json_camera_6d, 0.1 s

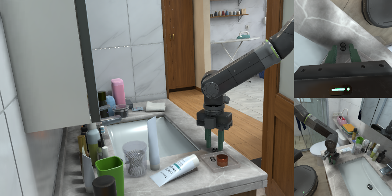R 236 165 955, 8 96 25, 81 8 -58, 32. Camera 440, -8 -96 -26
{"arm": {"position": [0.236, 0.165, 0.955], "rotation": [0.581, -0.252, 0.774, 0.810, 0.085, -0.581], "gripper": 0.032}}

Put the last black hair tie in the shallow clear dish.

{"arm": {"position": [0.237, 0.171, 0.956], "rotation": [0.582, -0.251, 0.774, 0.810, 0.086, -0.581], "gripper": 0.032}}
